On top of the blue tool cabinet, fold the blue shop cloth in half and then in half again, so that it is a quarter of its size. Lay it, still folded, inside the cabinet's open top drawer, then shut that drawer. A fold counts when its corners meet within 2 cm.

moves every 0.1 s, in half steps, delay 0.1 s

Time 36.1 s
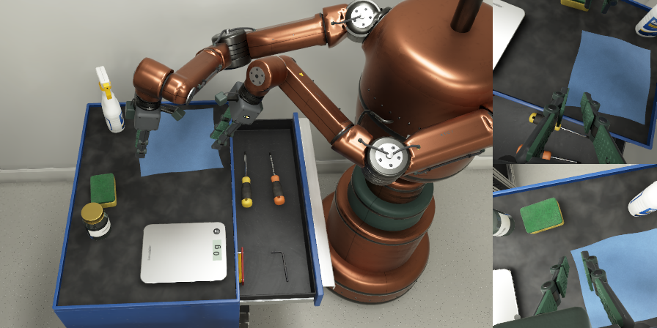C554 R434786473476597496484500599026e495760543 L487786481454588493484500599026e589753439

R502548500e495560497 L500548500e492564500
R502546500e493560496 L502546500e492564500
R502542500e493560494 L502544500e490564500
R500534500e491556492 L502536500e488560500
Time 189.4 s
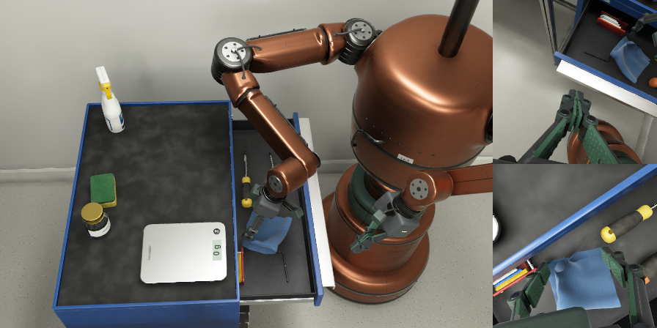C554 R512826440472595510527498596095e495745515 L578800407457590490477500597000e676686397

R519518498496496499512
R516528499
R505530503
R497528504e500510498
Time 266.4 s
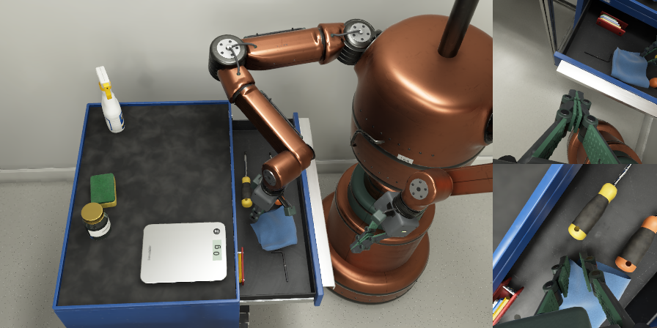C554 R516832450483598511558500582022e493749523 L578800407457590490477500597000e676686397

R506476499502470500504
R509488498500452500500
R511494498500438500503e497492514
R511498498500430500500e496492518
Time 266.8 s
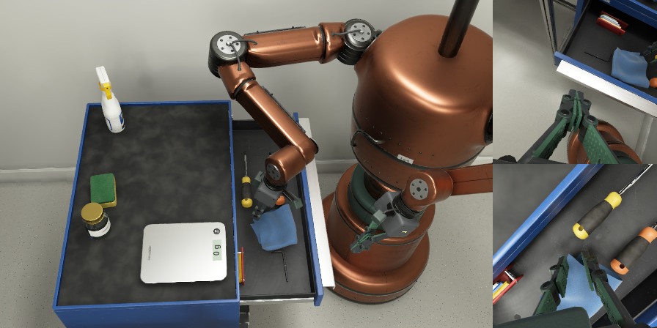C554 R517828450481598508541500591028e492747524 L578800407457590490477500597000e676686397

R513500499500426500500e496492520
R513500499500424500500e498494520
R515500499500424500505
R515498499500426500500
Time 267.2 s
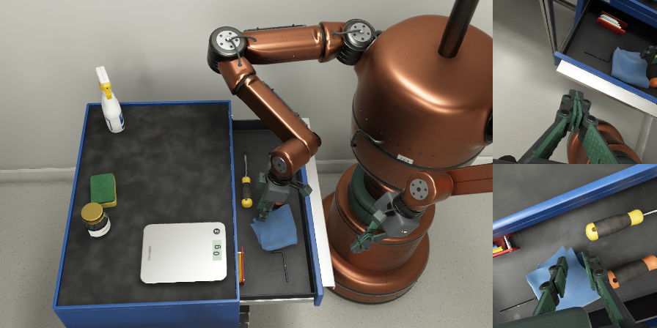C554 R519828449479598499498500600031e492746527 L578800407458590490477500597000e676686397

R515500499500426500504
R513500497500426500500
R513500497500424500500
R513500499500426500500e496492530
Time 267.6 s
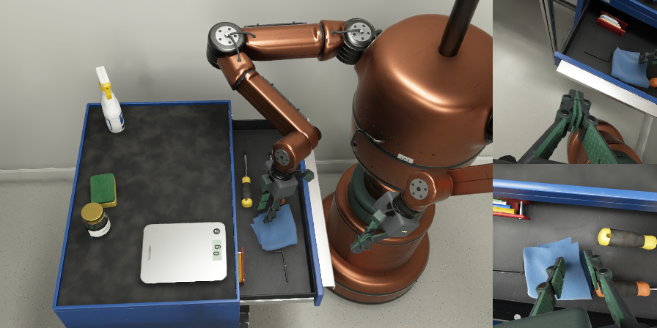C554 R522828449481598490455500589038e491745531 L578800407458590490477500597000e676686397

R515500499500426500505e496490530
R515500499500426500500e499486524
R515498499500424500504e498492528
R515498499500424500500e499494526
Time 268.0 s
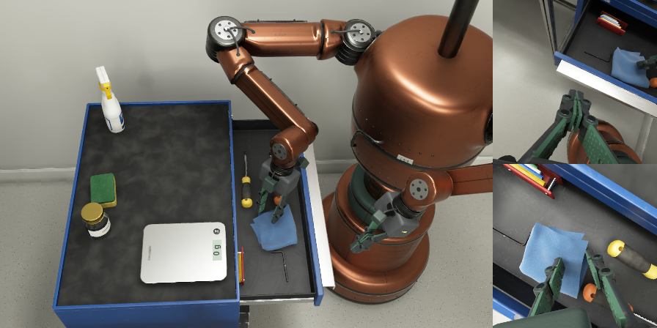C554 R524828449487598483420500561044e490744536 L578800407457590490477500597000e676686397

R513500499500430498500e500492518
R509500498500450500500e499496514
Re501494504
R502500500500492500500
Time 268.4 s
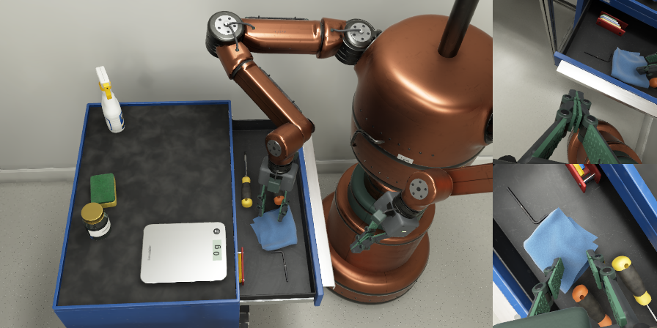C554 R526828448494598480404500527045e490743539 L578800407457590490477500597000e676686397

hold
R500500500
hold
R498498502500514500500
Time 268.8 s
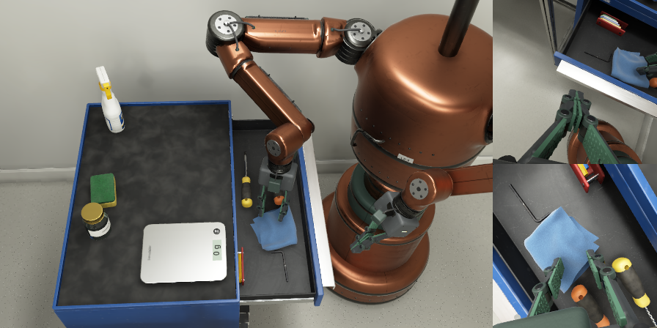C554 R526828448495598480403500526045e490742540 L578800407458590490477500597000e676686397

R494498501500538500500
R489500502500560500500
R485500501500574500500
R484500501500578500500
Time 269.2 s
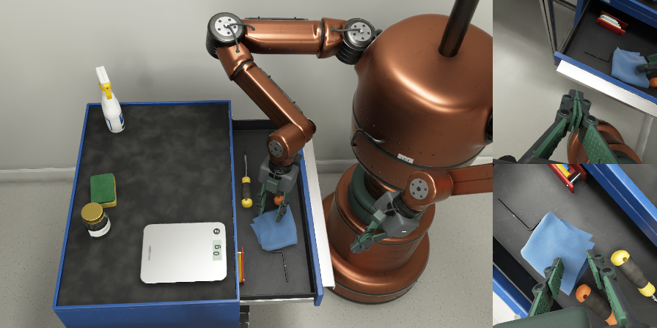C554 R525828448490598482412500547045e490743538 L578800407457590490477500597000e676686397

R484500501500578500500
R485500503500578500500
R485500503500578500500e505502468
R485500501500578500500
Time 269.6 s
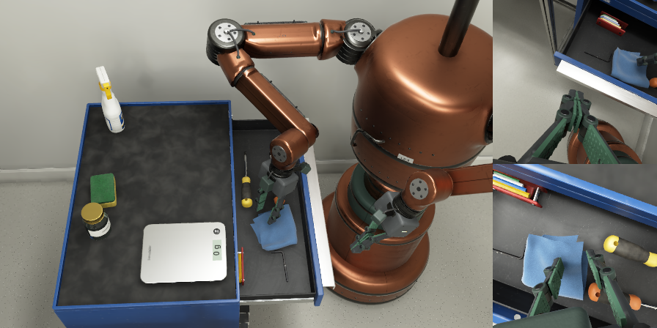C554 R522828449483598488443500582045e491745534 L578800407457590490477500597000e676686397

R485500501500578500500
R485500501500576500497
R485500503500576502500
R485500503500578502500
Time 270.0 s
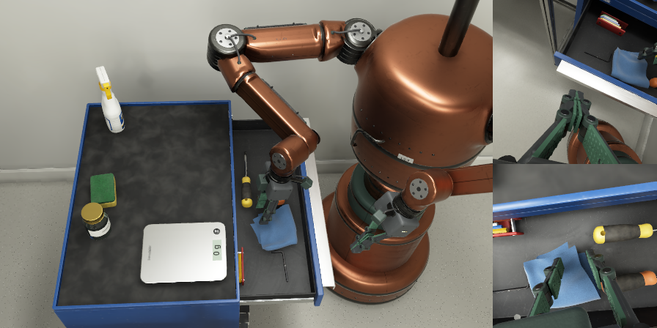C554 R519828449480598497486500599043e491746529 L578800407457590490477500597000e676686397

R485500503500578500500e506498473
R485500501500578500500
R485500501500576500500
R489500502500562500500
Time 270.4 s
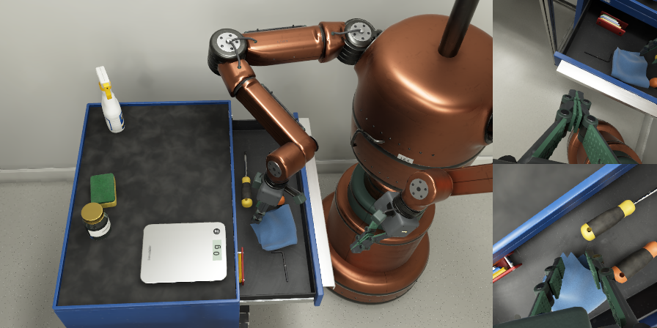C554 R517828449481598506532500595042e492746525 L578800407457590490477500597000e676686397

R493500503500538500500
hold
hold
hold
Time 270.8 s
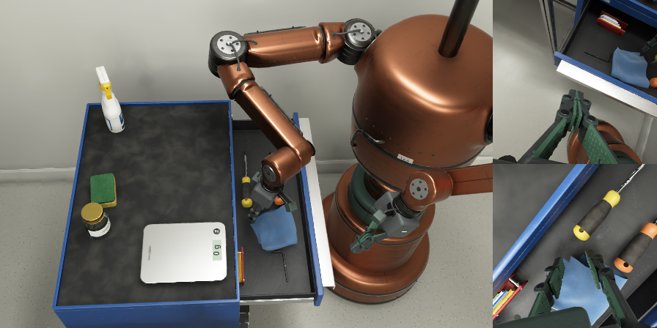C554 R515828449483598510552500585042e493747524 L578800407457590490477500597000e676686397

hold
R502504502502506500506
R501510504502512500510
R501516504502516500500
R501522504500516500504
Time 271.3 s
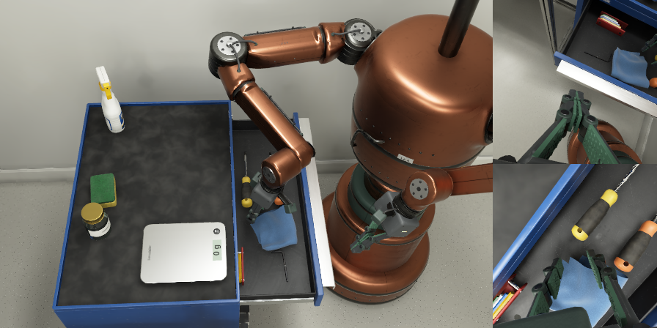C554 R515829450483598512556500583051e493747523 L578800407457590490477500597000e676686397

R502520502
R500516500500506500493
R499510496500504500500
R497508495500504500496
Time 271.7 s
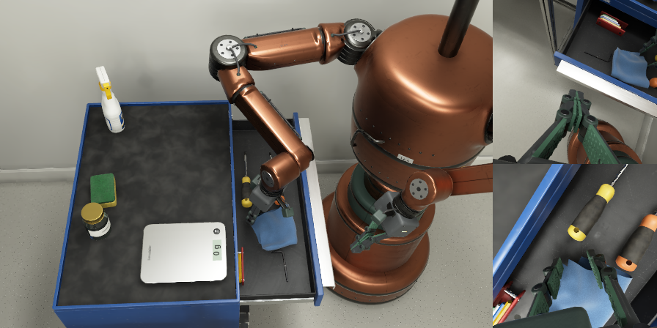C554 R516832450484598513561499579045e493749522 L578800407457590490477500597000e676686397

R497508495
R496510497500502500500
R498512498
R500510500
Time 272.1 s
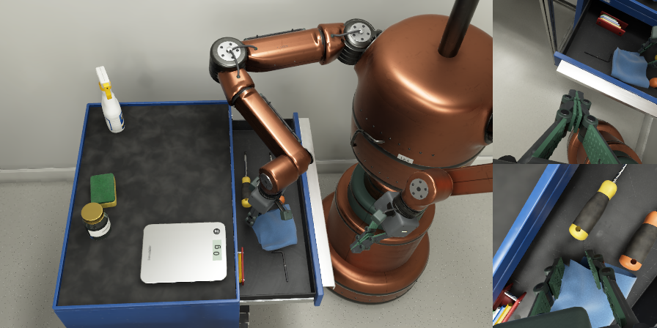C554 R515834449484598514562499578043e493750522 L578800407457590490477500597000e676686397

hold
R502506502502498498495
R504506503502496498500
R505506503502494498490
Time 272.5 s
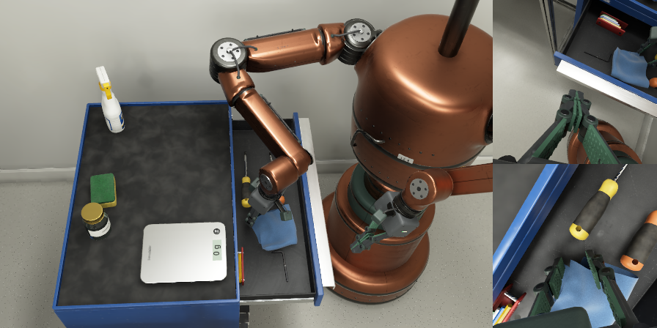C554 R515834449484598514562499578041e493751521 L579800407457590490477500597000e676686397

R507506506500492500500
R507506508500492500493
R506506509
R506504509502500498493
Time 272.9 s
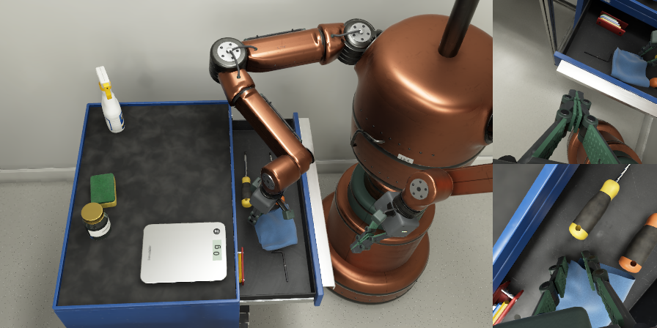C554 R516835449483598512559500581028e493751522 L579800407457590490477500597000e676686397

R504504509502506498500
R507506508497512493495
R514508501471522463500
R521506496446530438497e478518655
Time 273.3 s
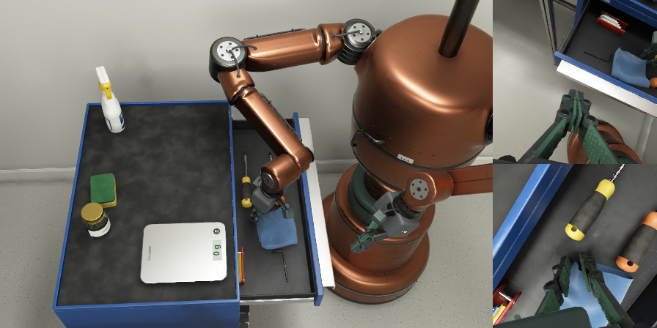C554 R517835450486598512562500578019e493751523 L579800407457590490477500597000e676686397

R515504497446534444500e485516650
R506500499466532466500e495508595
R504500499486526487497
R504502499497518495500
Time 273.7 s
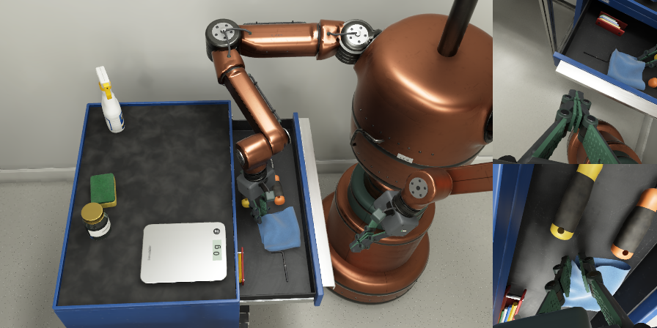C554 R519835450513598486575499566016e490753544 L578800407457590490477500597000e676686397

R504502501500510498500
hold
hold
hold
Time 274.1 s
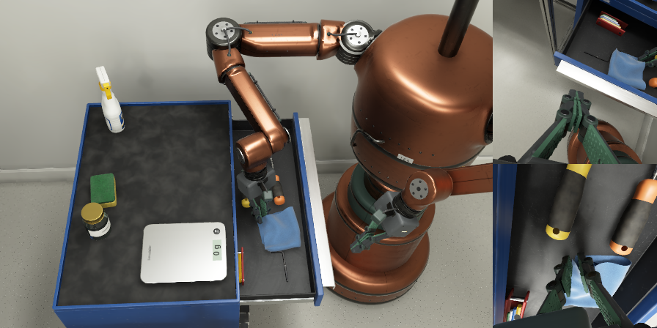C554 R519835450513598484579499561014e490753546 L578800407457590490477500597000e676686397

R502490500
R502480500
R500466500
R498462500500498502508
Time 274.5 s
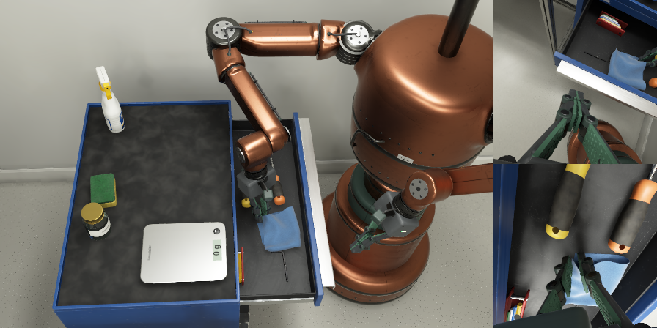C554 R519833450514598485579498561014e490753546 L578800407458590490477500597000e676686397

R498470500505488507500
R496480499509476514515
R496490497516462522500
R495494497519452528511
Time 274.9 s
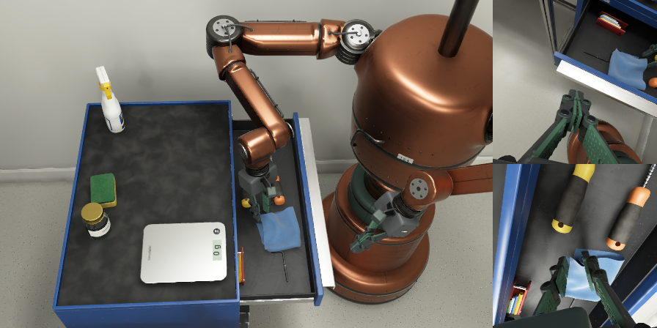C554 R519828450510599488574501567029e490750544 L578800407458590490477500597000e676686397

R495496497522446531500
R495496497522444533514e510484424
R495496497522444533500
R495496497520446531500
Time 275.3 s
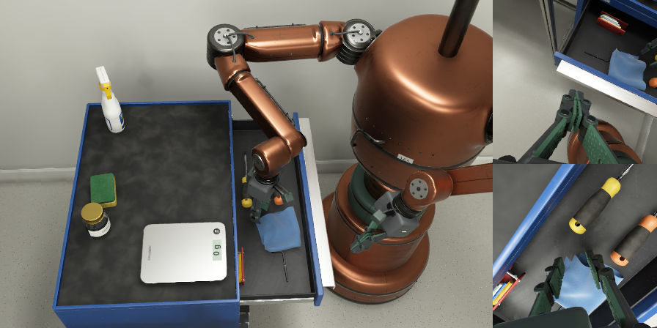C554 R518828449493600501549503587045e491748533 L578800407458590490477500597000e676686397

R496496499516462522500
R498498500
R500500500503494505500
R500500500
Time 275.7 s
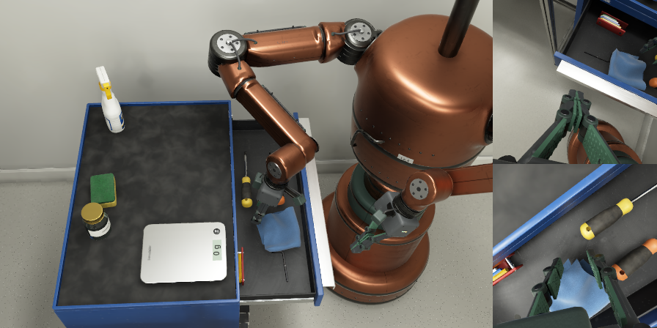C554 R517827449480598506529500596047e492747525 L578800407458590490477500597000e676686397

hold
hold
R502502502497512493497
R503506505496524489500
R505510507496538491500
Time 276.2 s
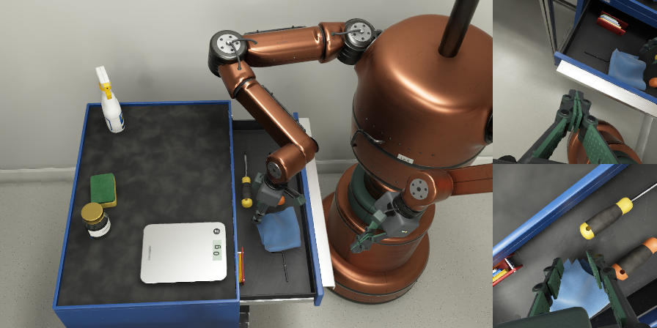C554 R517828449482598506532500595044e492747524 L579800407457590490477500597000e676686397

R509514508497544495500
R509518504498542498500
R508520502500534500500
R504520501500522500500
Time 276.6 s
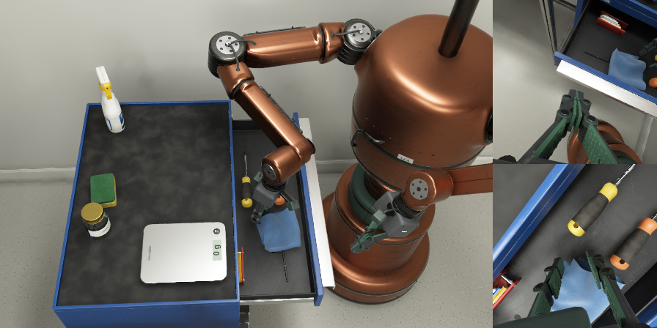C554 R518830450487599508554500584044e492749525 L579800407457590490477500597000e676686397

R502516500500512500492
R501512496500508500500
R497508493500506500492
R497508493500506500500
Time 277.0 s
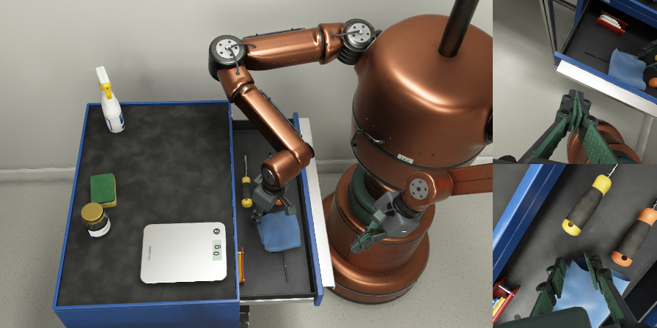C554 R519833449488599510561500579035e492751524 L578800407457590490477500597000e676686397

R496510497500504498500
R498510500
R500510500
R500506500502500500497
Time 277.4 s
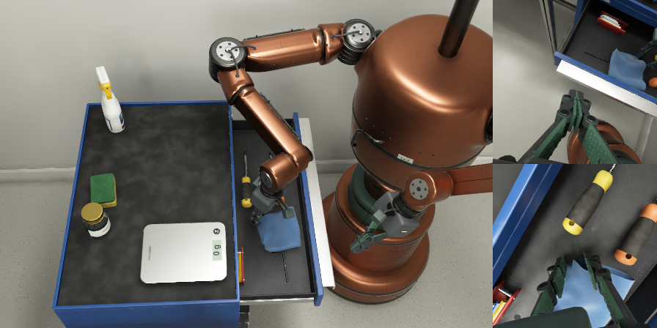C554 R518835449489599510563499578035e492752523 L578800407457590490477500597000e676686397

R502506502502500500495
R501506504502502500500
R503506507500502500495
R504506509500504500500
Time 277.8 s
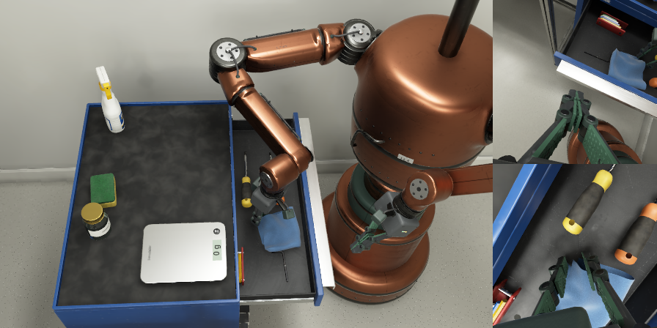C554 R518835449488599511563499577029e492752523 L579800407457590490477500597000e676686397

R504506509500504500494
R505506507500506500500e500496502
R505506507500506500495
R504506509502508500500
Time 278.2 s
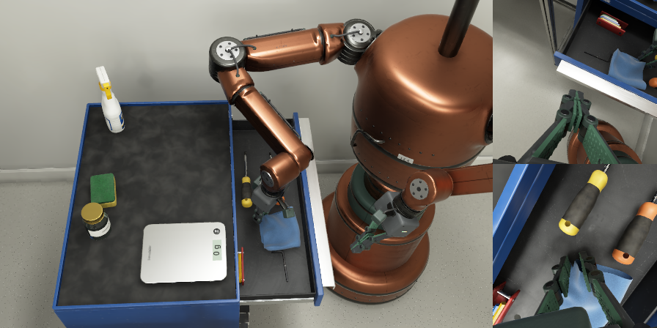C554 R519835450489599510565500576019e492752524 L579800407457590490477500597000e676686397

R507504508502508500497e500512500
R510506502e501572506
R505504505500506500500e504628519
R501504506500508500500e506620520
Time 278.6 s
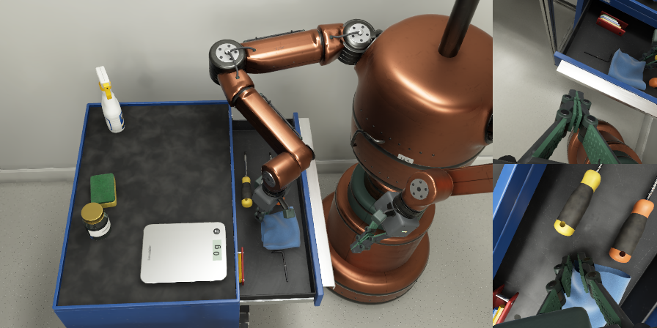C554 R520835450489599511568499573014e492755524 L579800407457590490477500597000e676686397

Re508576512
hold
hold
hold
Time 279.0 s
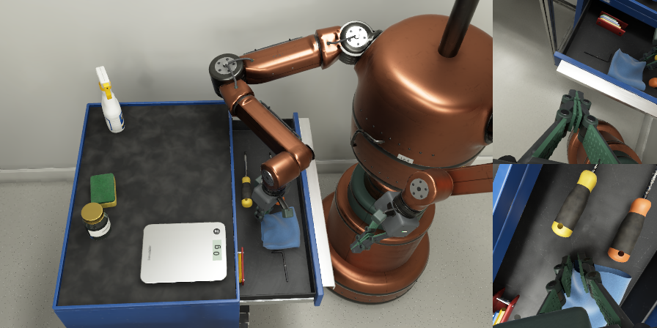C554 R520835451489599511571499571014e493770527 L579800407457590490477500597000e676686397

hold
R500502502505500495500
R498500502510500490503
R498498500516494483500
R498496500518488481509e502476470
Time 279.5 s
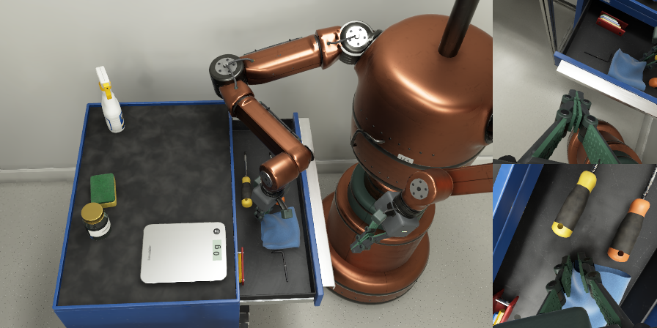C554 R520835451492599514571496571014e493770526 L579800407457590490477500597000e676686397

R500496500520484482500e503462466
R502496502518482483509e503456466
R504496503515482489500
R503496505508486493500
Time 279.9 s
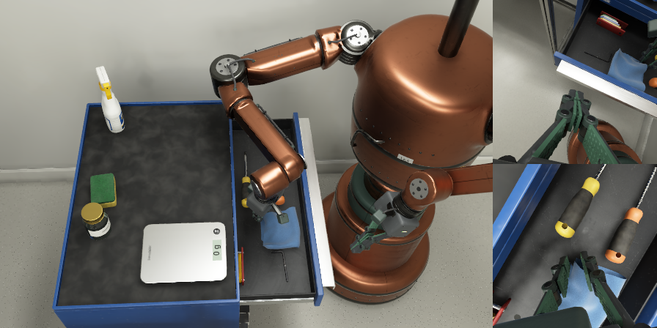C554 R519834451500597524564481575026e494765521 L578800407457590490477500597000e676686397

R503494505502490498500
R501490504495496503500
R501482504488498510500
R503474505481498514500
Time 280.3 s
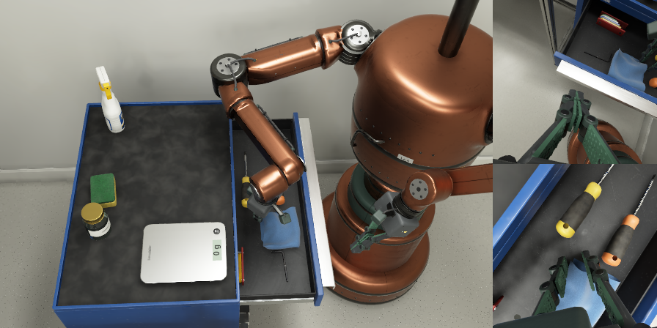C554 R520833451500596527558478578029e494763519 L578800407458590490477500597000e676686397

R501468504478492516503
R498466502478482516515
R493470494481470512500
R488478489486462507500
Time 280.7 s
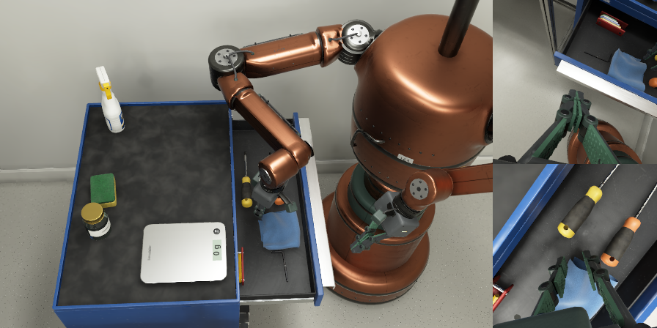C554 R520828452491598515556493583035e492760525 L578800407457590490477500597000e676686397

R489486492491470504500
hold
hold
R500500500
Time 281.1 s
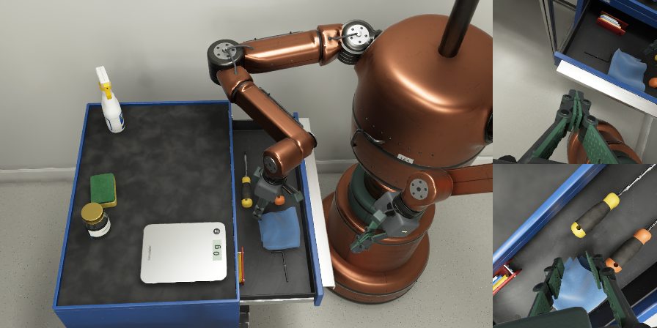C554 R518825451486599506540500591044e491758529 L578800407457590490477500597000e676686397

hold
hold
R500500498500474498497
R500500498501446496493e498490512
R501500496501426496500
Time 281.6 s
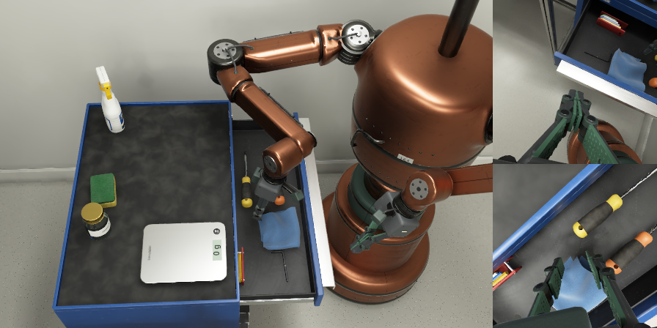C554 R518825450486599505533500594042e491758529 L578800407457590490477500597000e676686397

R499500496499420496495
R501500496499420494500
R499500496499420494496
R499500496499420494500
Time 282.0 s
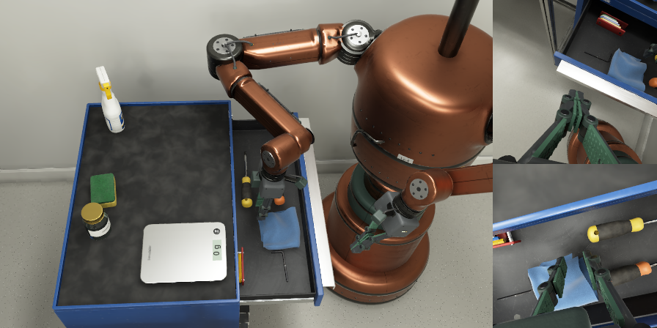C554 R518825450488599499486500599033e491757532 L578800407457590490477500597000e676686397

R499500496499420496496
R501500496499420496500
R501500496499420496496
R501500496501420496500e497490514
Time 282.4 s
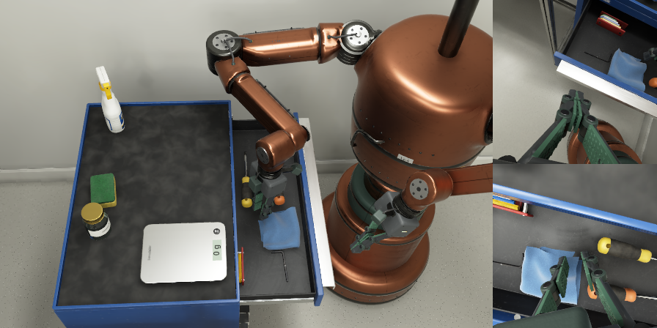C554 R518826449493600494442501582026e490757536 L578800407457590490477500597000e676686397

R501500496501418494496
R499500496501418494500
R499500496499420494496
R500500498499420496500
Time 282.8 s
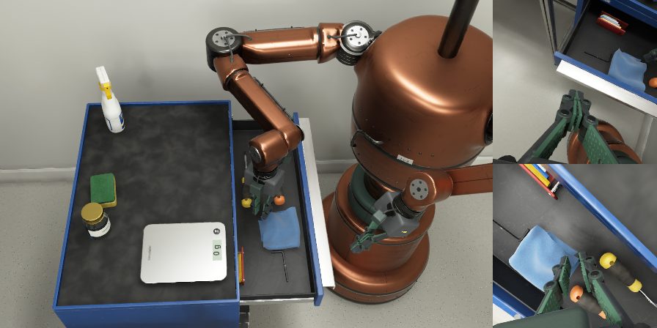C554 R518826448500600492411503545019e490756538 L578800407457590490477500597000e676686397

R500502498499420496497
R500502498499422496500
R502504498499430494500
R504512499501454494500
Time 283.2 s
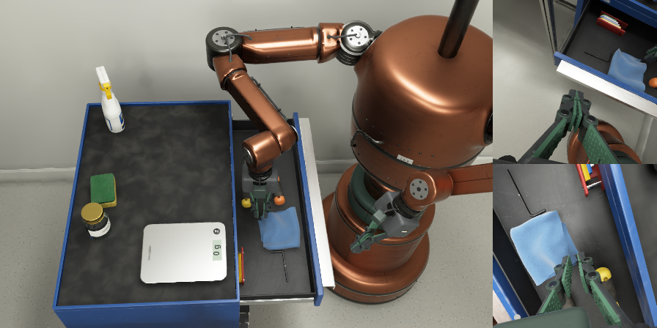C554 R518826448506600493400506500013e490756539 L578800407457590490477500597000e676686397

R508520500501476494500e501504494
R512524500
R516522501501498496500
R520522502499500496500
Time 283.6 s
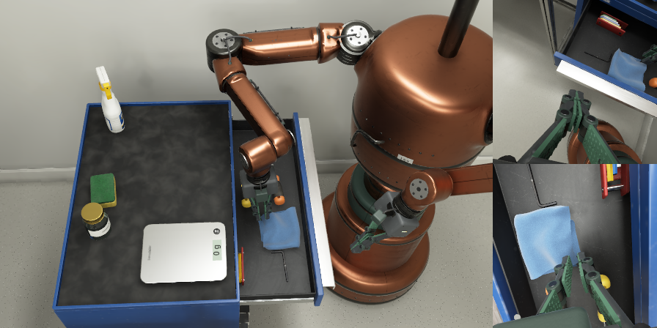C554 R519829448510599495402509484013e490757538 L578800407457590490477500597000e676686397

R522522503
R522520504
R520516504
R514512503
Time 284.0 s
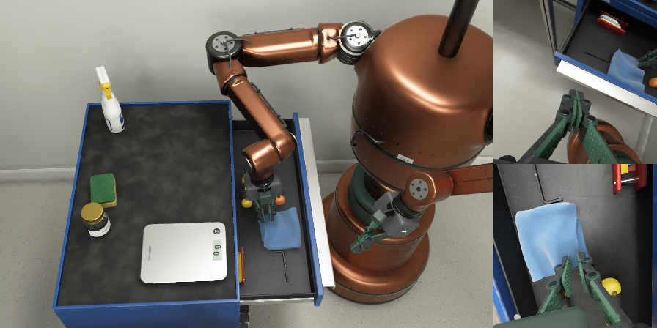C554 R523833448512599495402511484013e490759538 L578800407458590490477500597000e676686397

R508510502500500500503
R504506501500500498500
R504504501500500498512
R508500502
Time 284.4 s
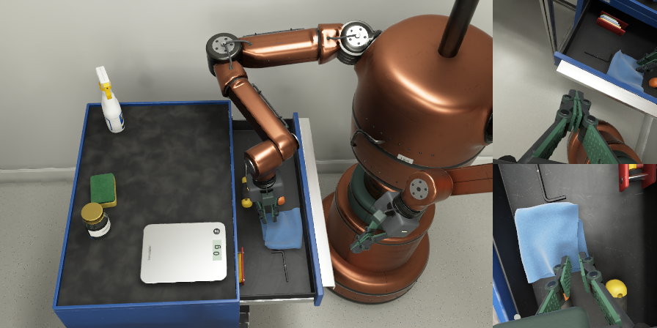C554 R524835448512599495402511484018e490760537 L578800407457590490477500597000e676686397

R512500502500500502518
R516500503501500504500
R518500504501500506522
R518502502499500506500
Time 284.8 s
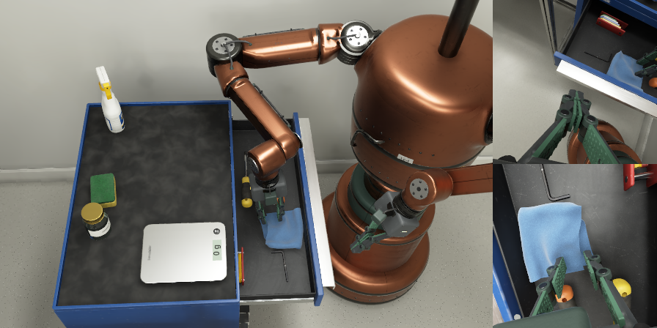C554 R526834449511599495402510484040e490760537 L578800407457590490477500597000e676686397

R520502502499500506520
R520504504
R520504504499500504521
R520504502
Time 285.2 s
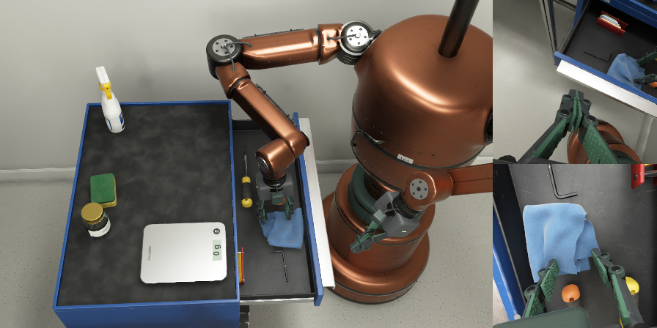C554 R530835449508599494402507484066e490761536 L578800407457590490477500597000e676686397

R518504502499500504515
R518504502
R514506503500500502506
R510504502
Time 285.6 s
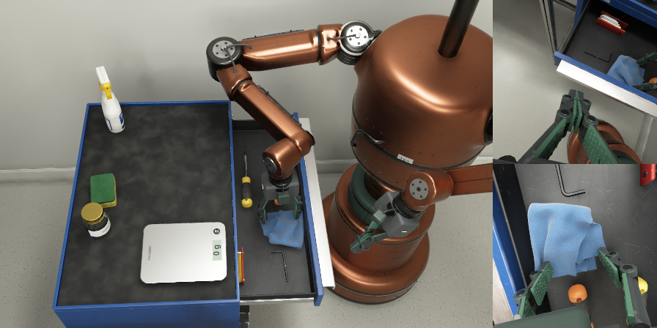C554 R533835449506600494401505484086e491762535 L578800407458590490477500597000e676686397

hold
R506502501
hold
hold
